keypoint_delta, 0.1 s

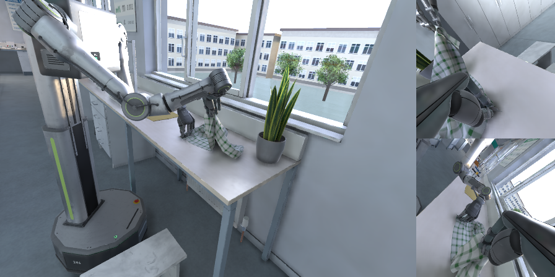R 38 293 947, 20 93 30, -39 -20 90, 0, tips 15 52 145, 26 57 149, 2 59 151, -15 58 145, -33 59 130. L -115 511 1162, 0 100 -1, -57 1 82, 0, tips 18 -45 148, 26 -61 150, 3 -60 149, -15 -57 145, -33 -60 130. Camera 1380, 4 41 91, 100 -9 0

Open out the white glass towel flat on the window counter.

R492510494497505485502506487t508531483i497479489m504486492r500500500l500500500 L500498500t505457478i496526488m502512494r500500500l500500500
